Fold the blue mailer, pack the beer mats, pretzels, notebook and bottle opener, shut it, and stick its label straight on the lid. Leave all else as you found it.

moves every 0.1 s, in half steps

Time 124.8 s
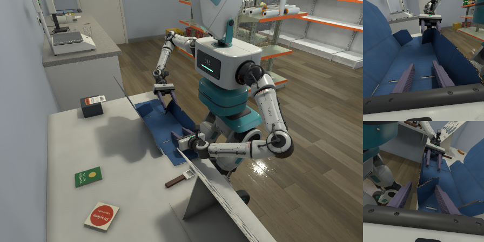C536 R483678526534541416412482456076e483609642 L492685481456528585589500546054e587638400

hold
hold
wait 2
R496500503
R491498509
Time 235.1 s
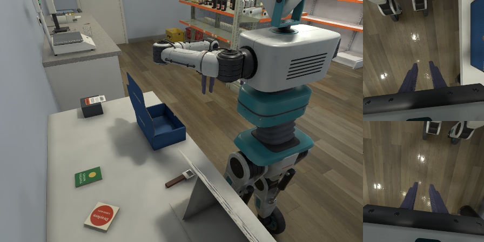C536 R595654553501600499409501460033e668584557 L536654527498600500409498460034e479580481

B443500500
B448500500
B454500500
B461500500
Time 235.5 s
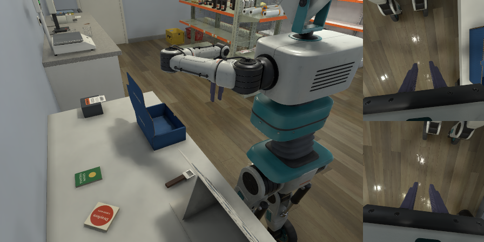C536 R605654532501600499409501460033e678584536 L545654507498600500409498460034e489580460

B468500500
B476500500
B484500500
B492500500
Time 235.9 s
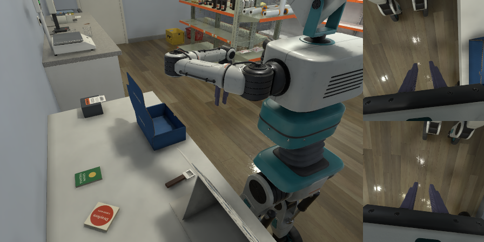C536 R608654524501600499409501460033e683584525 L549654498498600500409498460034e493580449

hold
hold
hold
hold
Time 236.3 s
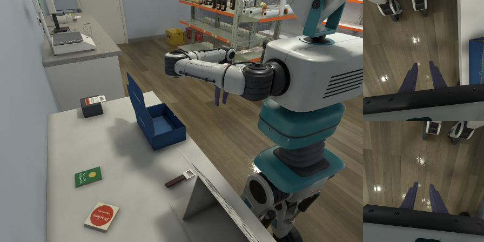C536 R608654524501600499409501460033e683584525 L549654498498600500409498459034e494580449

hold
E508498
E529495
E560491
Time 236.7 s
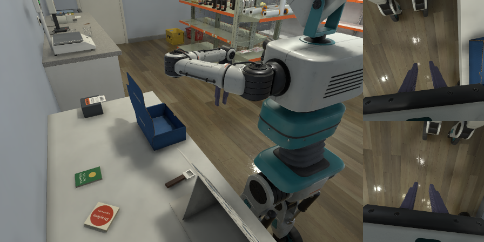C536 R608654524501600499409501460033e683584525 L549654498498600500409498459034e494580449

E592487
E619484
E638481
E647480
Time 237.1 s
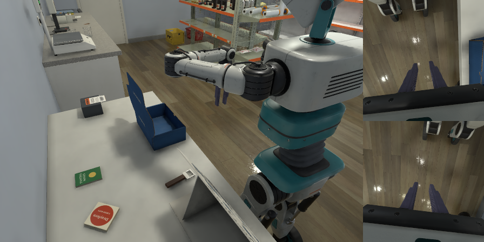C536 R608654524501600499409501460033e683584525 L549654498498600500409498460034e494580449

E644480
E631482
E608485
E577489
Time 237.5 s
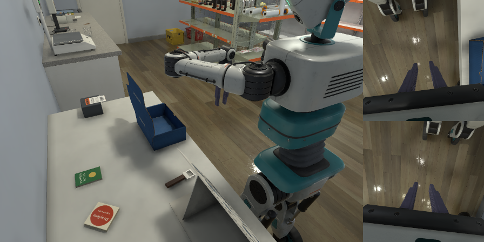C536 R608654524501600499409501460033e683584525 L549654498498600500409498460034e494580449

hold
hold
hold
hold
hold
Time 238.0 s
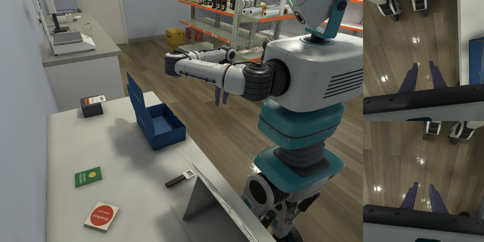C536 R608654524501600499409501460033e683584525 L549654498498600500409498460034e494580449

hold
hold
L483496488500498500540
L462494476500496500540
L445494466500494498540
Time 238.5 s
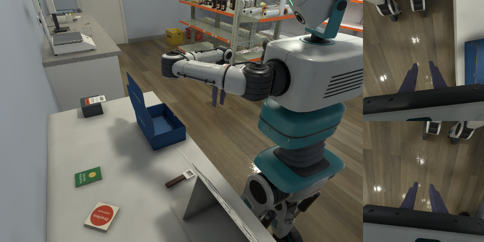C536 R608654524501600499409500460033e683584525 L543653495498600500409498458034e491580445

L436494457500492498540
L431492446500492500540
L428490440500492500540
L426490438500490500540e466488406
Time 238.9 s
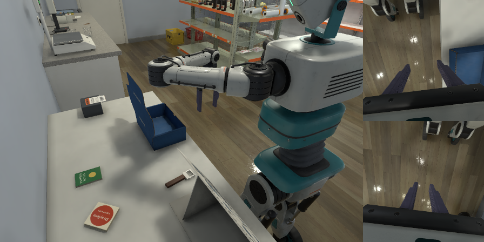C536 R608654524501600499409500460033e683584525 L528651483499600501412500452091e481579427

L426494438498490500538e472488402
L427498434498488500500
L429500428498484500500
L430502424498484500500
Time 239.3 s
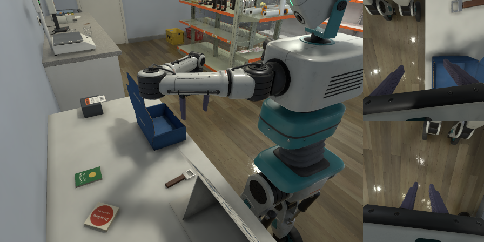C536 R608654524501600499409500460033e683584525 L511651467500600501418500443118e477578404

L432502422498484500500
L436504419498482500500
L443504417500482502500
L449502418500484502500
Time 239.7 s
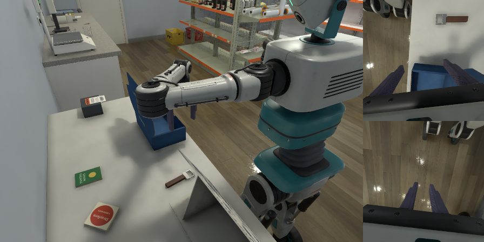C536 R608654524501600499409500460033e683584525 L498651449500600501426500433118e480577378

L455498417498484500500
L462502409498482500500
Re500498500 L468506404498482502500e557498402
L471508400498484502500e567500407
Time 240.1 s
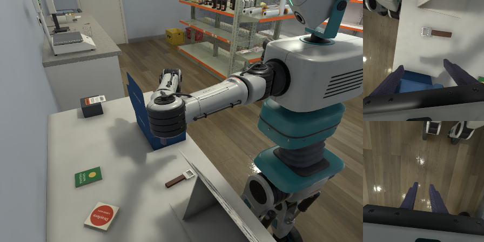C536 R608654524501600499409500460033e683584525 L489652429500600500436500423118e491576356

L468510404500484500500e569496417
L459512413500484500500e566494433
L448510422500484502500e554494452
L439510431500484502500e542498464
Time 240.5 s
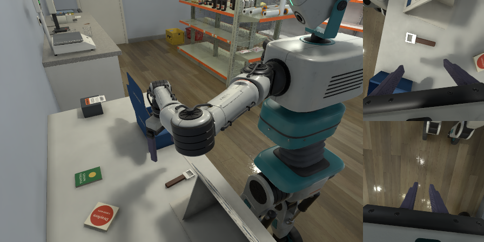C536 R608654524501600499409500460033e683583525 L479654410499600501446501416118e505575340

L433508436500484504500e531498475
L427508434501484506500e528500481
L427508432503484506500e526500483
L429510428503486508500e526504483
